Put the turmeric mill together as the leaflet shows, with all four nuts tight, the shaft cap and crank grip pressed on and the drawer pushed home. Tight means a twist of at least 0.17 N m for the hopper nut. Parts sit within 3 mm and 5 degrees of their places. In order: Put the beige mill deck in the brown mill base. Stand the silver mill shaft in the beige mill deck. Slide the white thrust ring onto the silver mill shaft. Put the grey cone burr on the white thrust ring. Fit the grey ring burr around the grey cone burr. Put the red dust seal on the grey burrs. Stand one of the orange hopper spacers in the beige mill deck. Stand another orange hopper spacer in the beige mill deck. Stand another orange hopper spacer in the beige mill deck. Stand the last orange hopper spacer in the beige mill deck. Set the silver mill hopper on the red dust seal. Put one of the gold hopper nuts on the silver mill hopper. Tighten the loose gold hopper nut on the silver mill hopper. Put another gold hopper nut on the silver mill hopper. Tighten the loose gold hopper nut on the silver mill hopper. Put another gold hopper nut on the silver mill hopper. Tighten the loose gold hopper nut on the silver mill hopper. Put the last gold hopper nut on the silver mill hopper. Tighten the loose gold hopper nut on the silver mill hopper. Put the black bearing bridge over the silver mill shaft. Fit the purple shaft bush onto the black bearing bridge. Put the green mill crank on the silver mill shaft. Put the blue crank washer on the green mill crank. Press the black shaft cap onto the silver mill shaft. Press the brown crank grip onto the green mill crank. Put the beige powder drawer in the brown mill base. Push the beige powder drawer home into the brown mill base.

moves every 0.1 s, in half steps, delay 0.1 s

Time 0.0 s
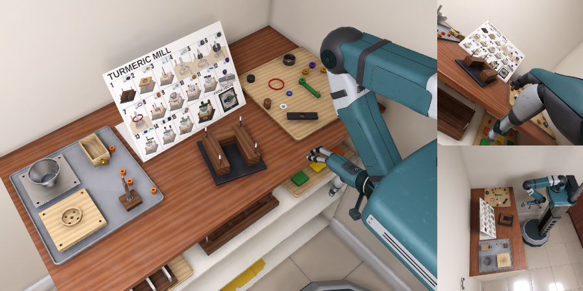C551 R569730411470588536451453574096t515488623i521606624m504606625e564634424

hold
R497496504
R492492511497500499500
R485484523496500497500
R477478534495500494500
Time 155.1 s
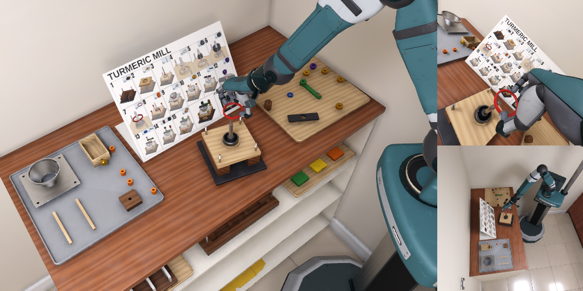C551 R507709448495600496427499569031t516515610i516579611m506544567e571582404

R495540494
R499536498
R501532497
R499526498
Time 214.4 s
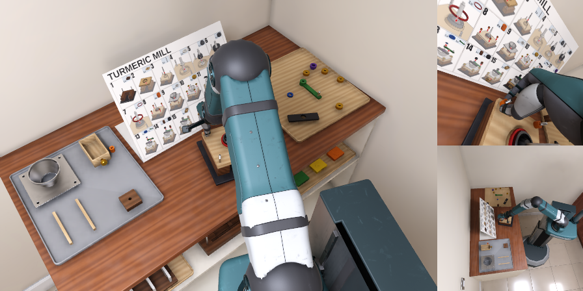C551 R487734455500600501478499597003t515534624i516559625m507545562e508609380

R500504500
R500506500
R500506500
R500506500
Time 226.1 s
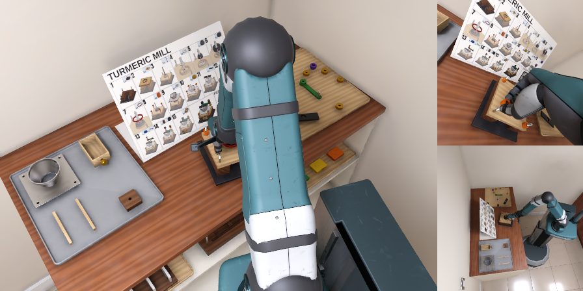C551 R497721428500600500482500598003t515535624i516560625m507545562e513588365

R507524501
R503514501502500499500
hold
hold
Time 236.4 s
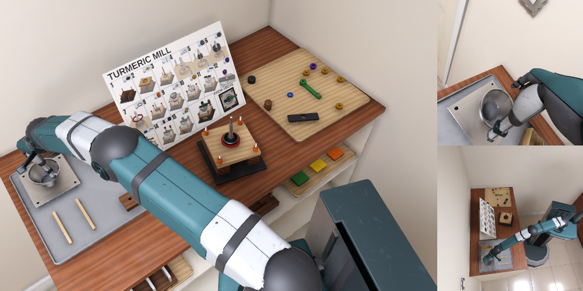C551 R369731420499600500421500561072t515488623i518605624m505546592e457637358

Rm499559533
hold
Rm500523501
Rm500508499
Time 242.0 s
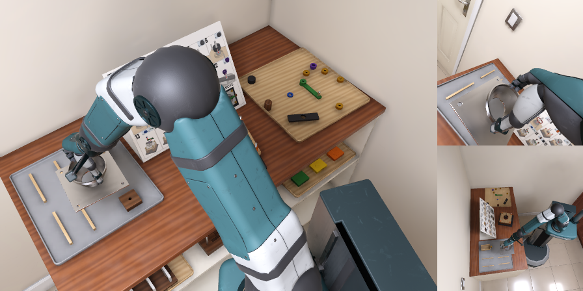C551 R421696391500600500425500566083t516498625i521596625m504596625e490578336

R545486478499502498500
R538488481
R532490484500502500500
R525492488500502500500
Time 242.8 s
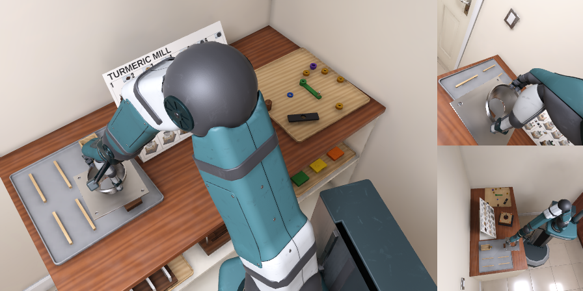C551 R432692385500600500426500567083t516498625i521596625m504596625e498572330

R502498499
hold
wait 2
B500500504
B500500516
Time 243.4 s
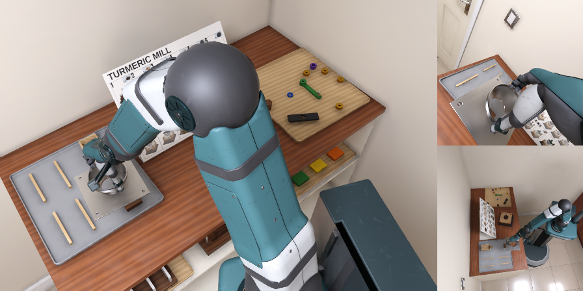C551 R432692385500600500426500567083t516498625i521596625m504596625e498572330

B500500534
R499498498 B500500550
B500500561
R499498498 B500500567
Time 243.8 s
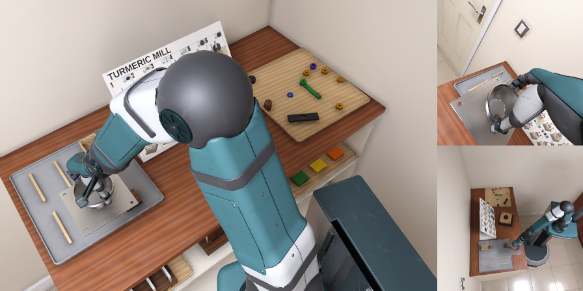C551 R423692370500600500417500556083t516498625i521596625m504596625e496572325

B500500568
B500500562
B500500551
B500500537
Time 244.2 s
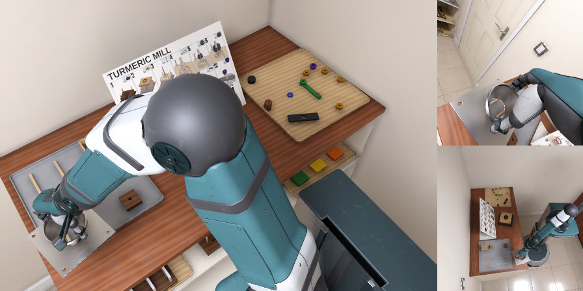C551 R415692348500600500409500540083t516498625i521596625m504596625e494572317

B500500520
R501498502 B497500506
B488500499
Rt500530500 B476500498
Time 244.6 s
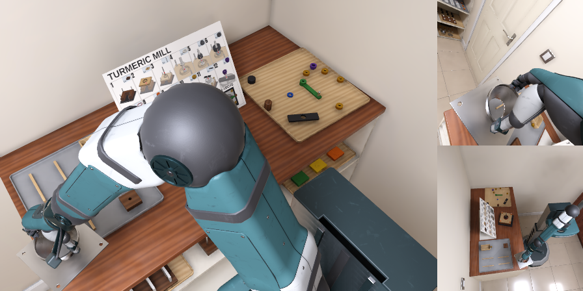C551 R414693345500600501407500537083t516498625i521596625m504596625e496572316

B464500499
B454500499
B446500500
B439500500
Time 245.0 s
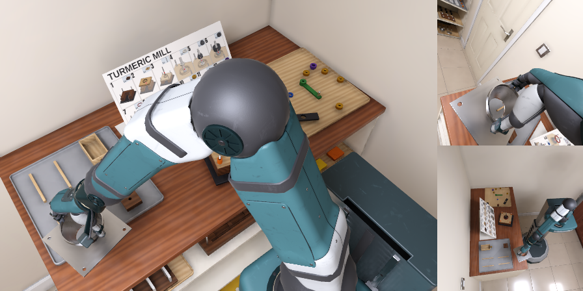C551 R430692356500600500407500537083t515498625i521596625m504596625e510572327

B435500500
B433500500
B434500500
B437500500
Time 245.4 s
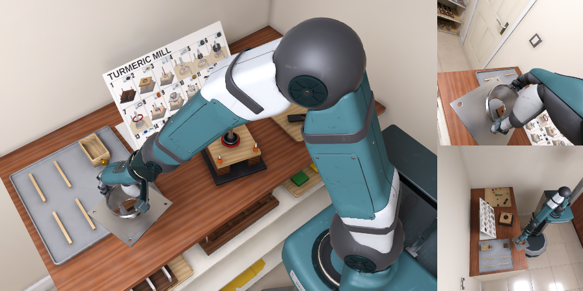C551 R452692373500600500407500537083t515498625i521596625m504596625e533572344

R500498500 B443500500
B450500500
B459500500
B470500500
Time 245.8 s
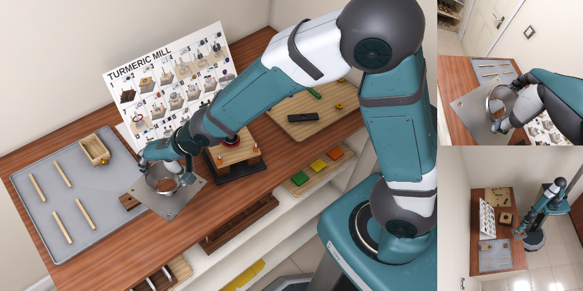C551 R470692387500600500407500537083t515498625i521596625m504596625e550572357

B482500500
B493500498
B499500491
B501500477
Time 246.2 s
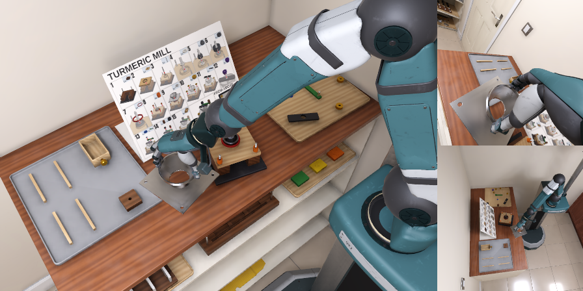C551 R474692390500600500408500538083t515498625i521596625m504596625e554572361

R501498502500502500500 B500500461
R502498504 B500500448
R502498504 B500500439
B500500431
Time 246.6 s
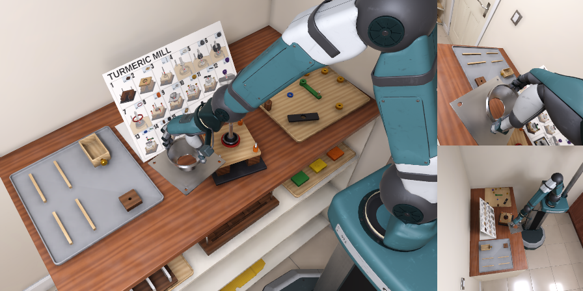C551 R480692408500600500414500551083t515498625i521596625m504596625e555572367

B500500426
B500500425
B500500428
B500500433
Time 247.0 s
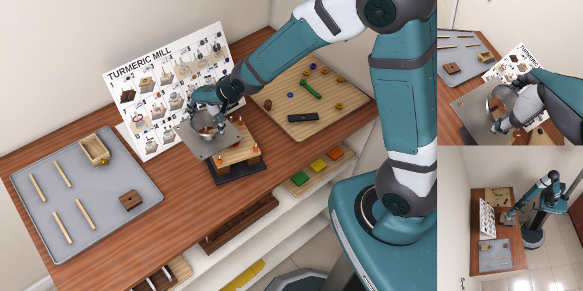C551 R494692432500600500428500569083t515498625i521596625m504596625e559572376

B500500442
B500500453
B500500466
R499498498t502530500 B500500481
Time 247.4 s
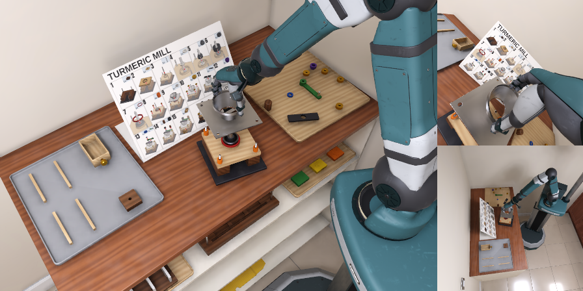C551 R506692447500600500438500579083t515498625i521595625m504596625e562572381

hold
R499498498
hold
R500498500500500500500
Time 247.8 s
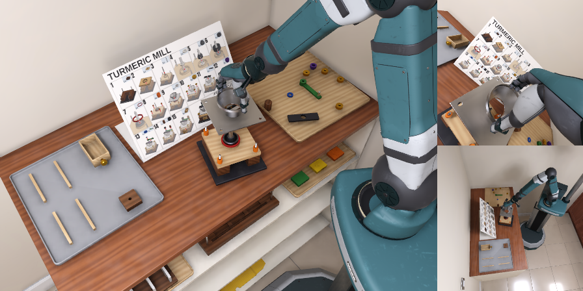C551 R507692447500600500439500579083t515498625i521596625m504596625e562572382

hold
hold
R500502500
R500506500
R498512501
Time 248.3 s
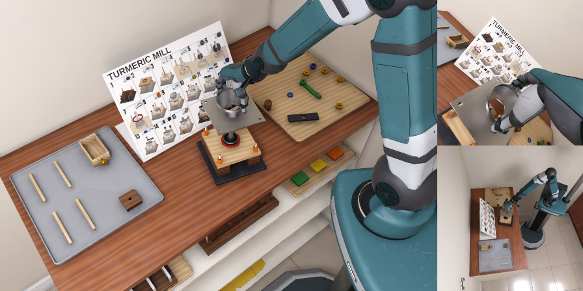C551 R507693447500600500439500579083t515498625i521596625m504596625e561573382

R497516499
R496524497
R496532497498500501500
R499538498
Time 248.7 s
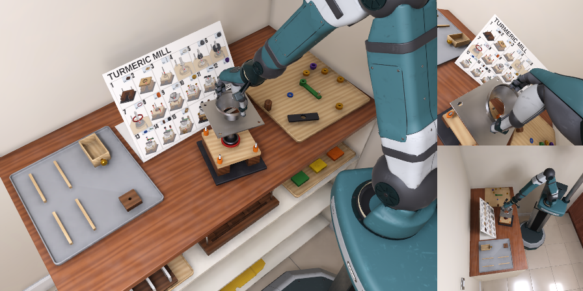C551 R506697447500600500439500579083t515498625i521596625m504596625e559575386

R499542498
R500542500
R500540500
R500538500
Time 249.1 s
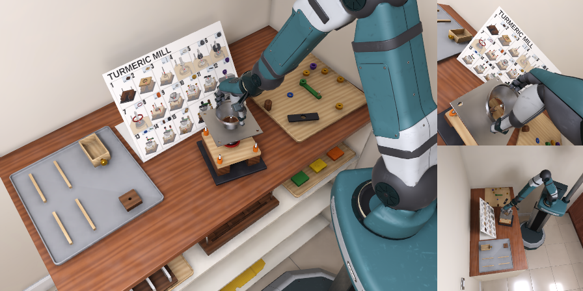C551 R506707447500600499439500579083t516498625i521596625m504596625e554579391

R500534500
R500528500
R502524499
R502518499
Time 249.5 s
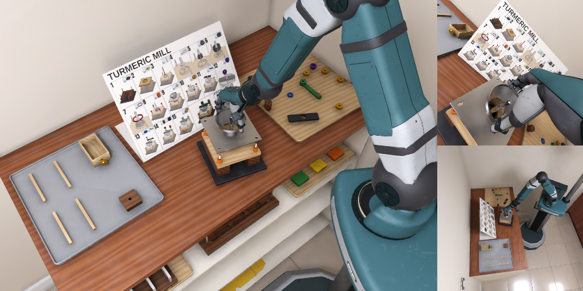C551 R506714447500600499439501579083t516498625i521596625m504596625e551583396

R502514499
R500508500
R500504500
R500502500
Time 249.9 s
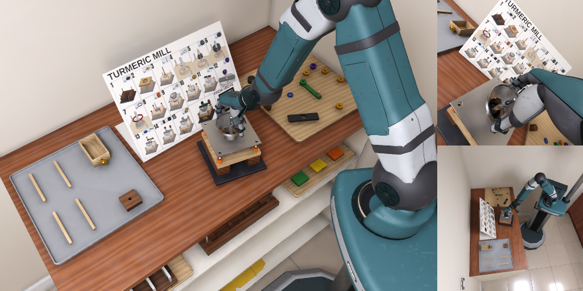C551 R506717447500600499439500579083t516498625i521596625m504596625e549584397

hold
hold
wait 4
R500500500
hold
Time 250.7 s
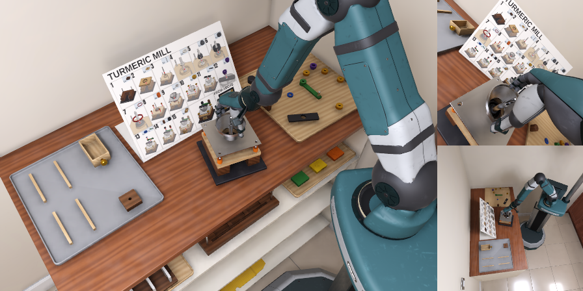C551 R506717447500600499439500579083t516498625i521596625m504596625e549585398

R500502500
hold
R500502500
hold
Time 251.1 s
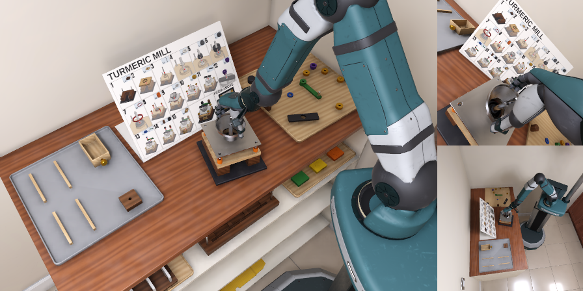C551 R506718447500600499439500579083t516498625i521596625m504596625e549585398

R500500500
R501500502
R501502502
R500502500
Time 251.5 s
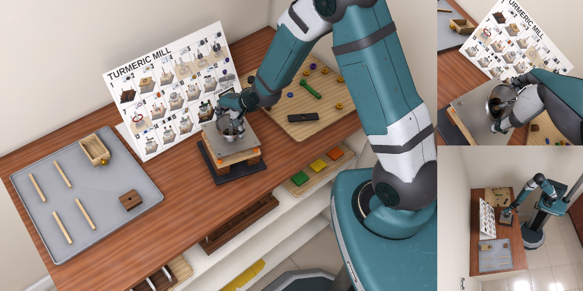C551 R506719447500600499439500579083t516498625i521596625m504596625e549586398

R500502500
R502504499
R502504499
R500504500
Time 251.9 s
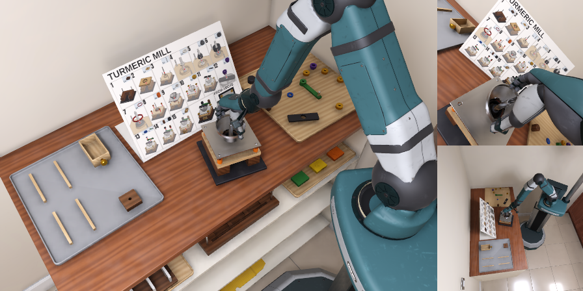C551 R506720447500600499439500579083t516498625i521596625m504596625e548586399

R500504500
R500504500t500530500
R500504500
R500504500
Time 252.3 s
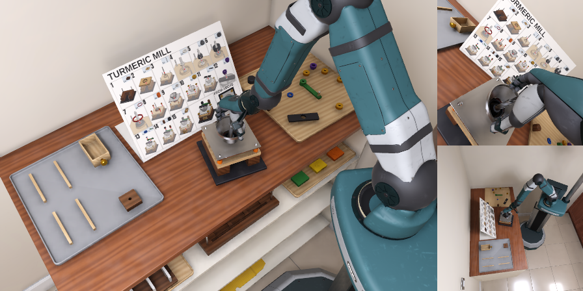C551 R506721447500600499439500579083t515498625i521596625m504596625e548587400

R500504500
R500504500
R500504500502498499500
hold
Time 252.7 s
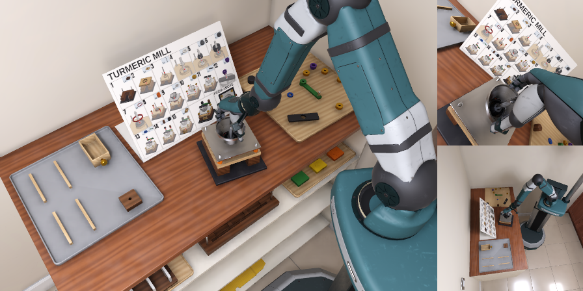C551 R506722447500600500439500579083t516498625i521595626m504596625e547588400

R500502500500500500500
R500498500
hold
hold
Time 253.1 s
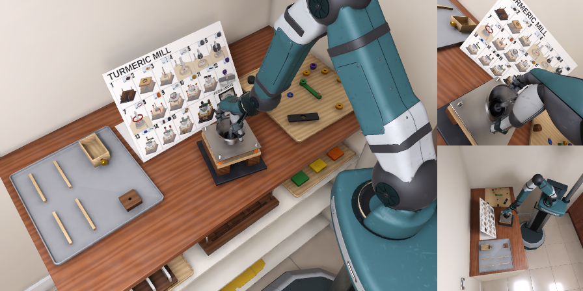C551 R506722447500600500439500579083t516498625i521595626m504596625e547588400

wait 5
R500500500t498530500i500481501
hold
hold
R502502499
hold
R500504500
hold
R500498500
hold
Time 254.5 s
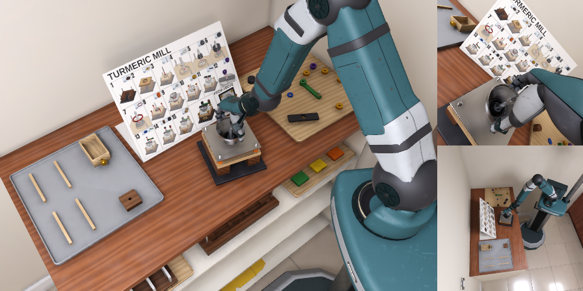C551 R506722447500600500439500579083t516498625i521595626m504596625e547588401

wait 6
R500500500
R500502500
hold
R497500499
hold
R497502499
hold
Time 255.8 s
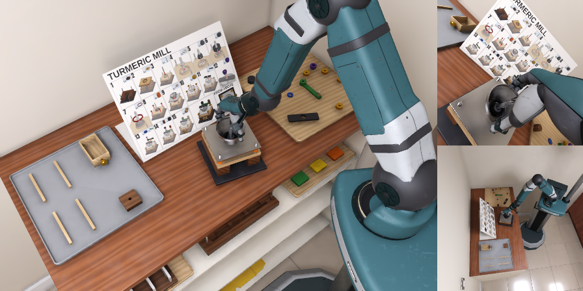C551 R506722447500600500439500579083t516498625i521595626m504596625e547588401

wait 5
Rt501531500
hold
R499504498
hold
R499504498
hold
hold
hold
R499506498
hold
hold
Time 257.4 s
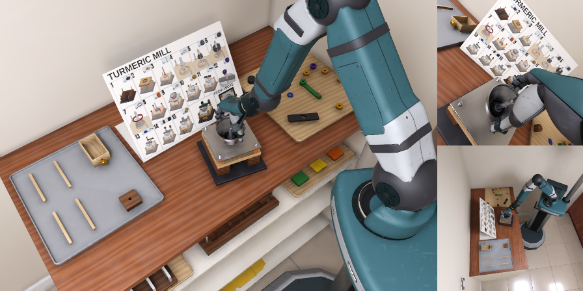C551 R506722447500600500439500579083t516498625i521595626m504596625e547588401

hold
R500504500
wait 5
R499502498
R499500498
hold
R498500501
hold
R497500499
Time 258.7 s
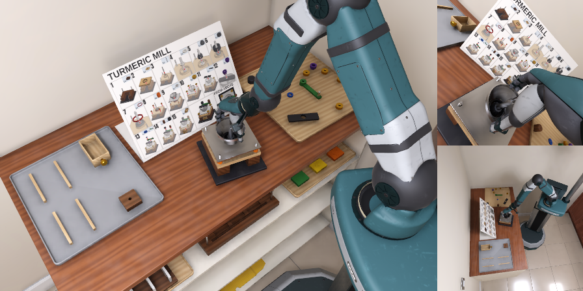C551 R506722447500600499439500579083t516498625i521595626m504596625e547588401

hold
R496500502
hold
R496498500
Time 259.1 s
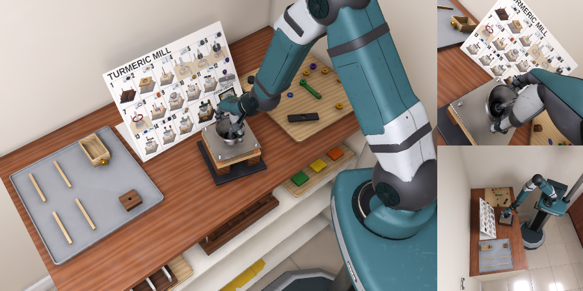C551 R505722447500600499439500579083t516498625i521595626m504596625e547588401

hold
R496500502
hold
hold
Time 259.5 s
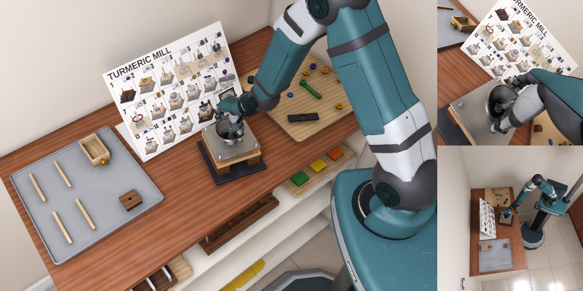C551 R505722447500600499439500579083t516498625i521595626m504595625e547588401

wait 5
R498500501
hold
R500500500
R500498500
hold
R502500499
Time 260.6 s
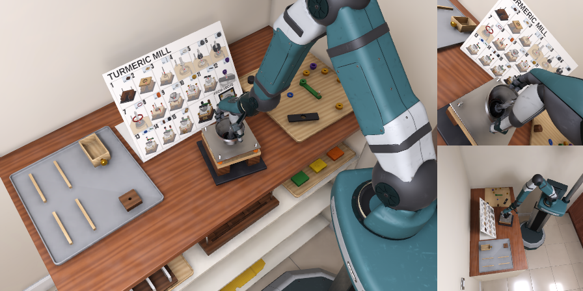C551 R505722447500600499439500579083t516498625i521595626m504595626e547588400

hold
hold
hold
R502498499
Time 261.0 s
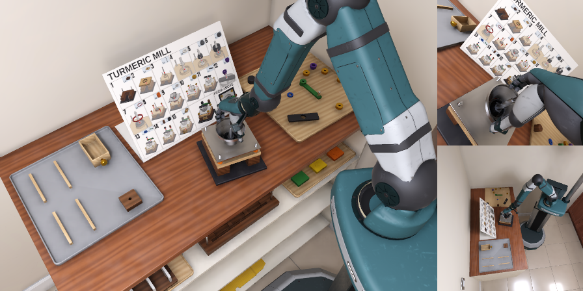C551 R506723447500600500439500579083t516498625i521595626m504596626e547588401

R502500499
hold
R500500500
hold
hold
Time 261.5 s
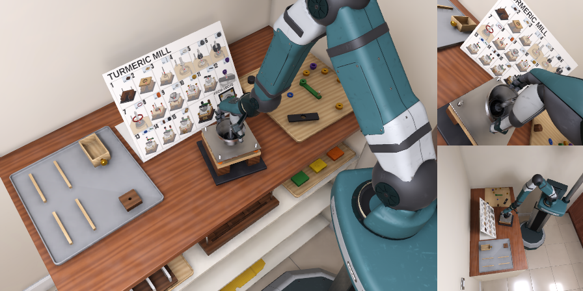C551 R506723447500600500439500579083t516498625i521595626m504596626e547588401

hold
hold
R500502500
hold
R500504500
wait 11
R500500500t500522501i500487501m500493500
R500504500t500506501i500496501m500498500
R500506500t500499500i500501500m500501500
Rt500497500i500503500m500503500
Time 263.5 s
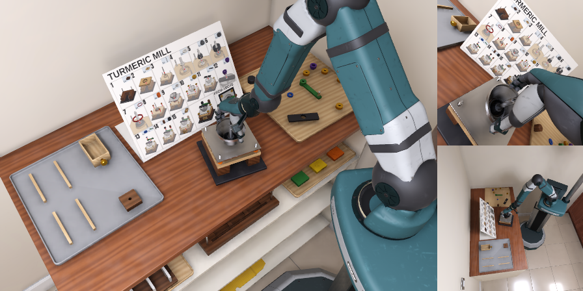C551 R506723447500600500439500579085t516496625i521596626m504597625e547589401

Rt500496500i500505500m500506500
Rt500492499i500506500m500510500
Rt499494498i500506499m500508500
Rt499496499i500504499
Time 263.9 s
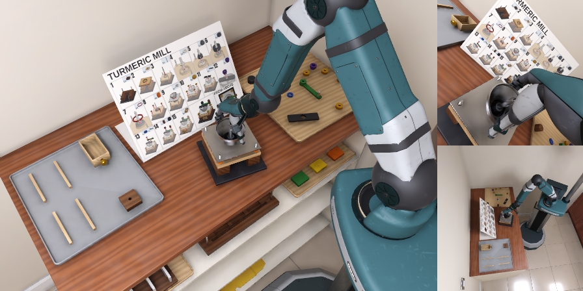C551 R506724447500600500439500579096t516489623i521603625m504606626e546589401

Rm500501500
hold
hold
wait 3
R500490500
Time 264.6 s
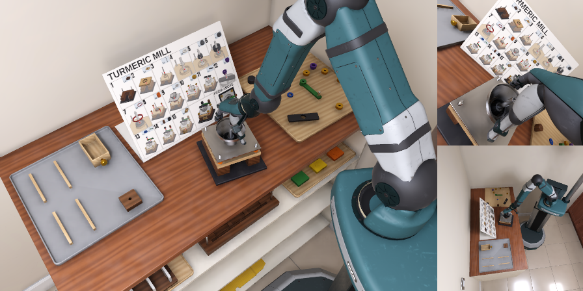C551 R506724447500600500439500579096t515488623i521605624m504607626e546589401

R500480500
R503468501
R507460505500502500500
R526462521500508500500
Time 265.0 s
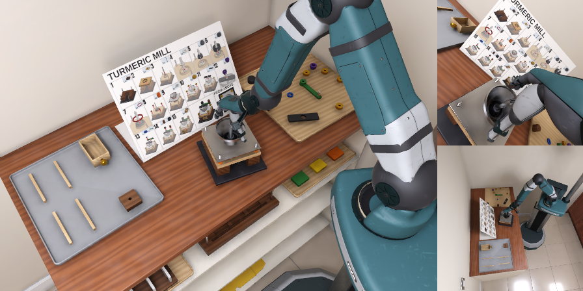C551 R506718447500600500439500579096t515488623i521605624m504607626e550585398

R545472538500514500500
R562484554500518500500
R572492565500522500500
R572502574500522500500
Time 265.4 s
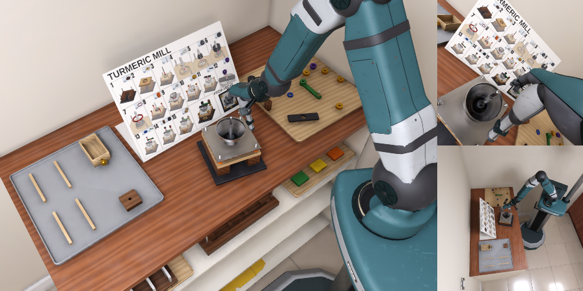C551 R516713456500600500448500585096t515488623i521605624m504607626e557583399

R569512580500522500500
R568520583500520500500
R568520583502520499500
R568518583502518499500
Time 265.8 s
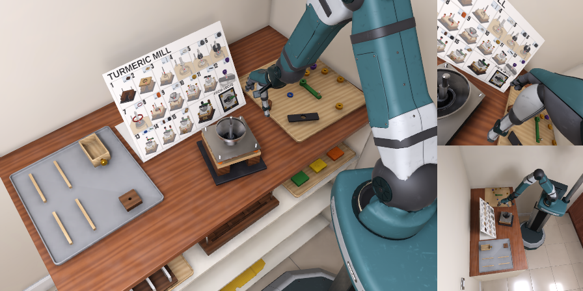C551 R530716472500600500462500593096t515488623i521605624m504607626e562587408

R568518583502518499500
R565518582502516499500
R565518582500516500500
R565516582500516500500
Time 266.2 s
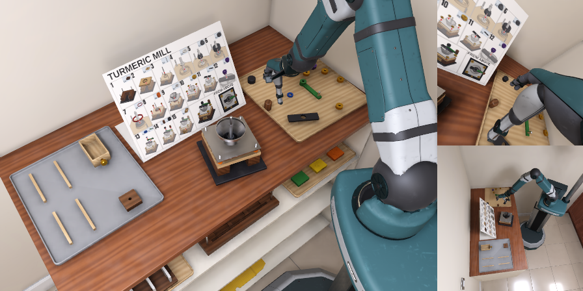C551 R543720490500600500475500597096t515488623i521605624m504607626e567595417

R565516582502514499500
R564518580502514499500
R565518582502514499500
R563518583502514499500
